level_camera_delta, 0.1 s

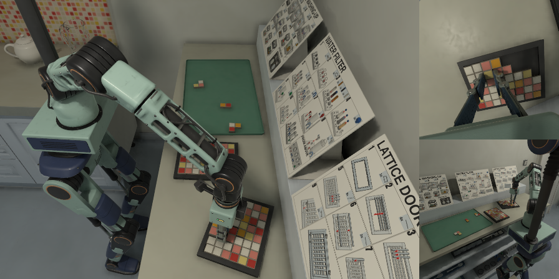R 46 791 378, 0 100 0, 33 0 94, 24. Base. Camera 835, 1 73 69, 100 -1 0

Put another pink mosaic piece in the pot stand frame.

R501500499500500500494 B500500500
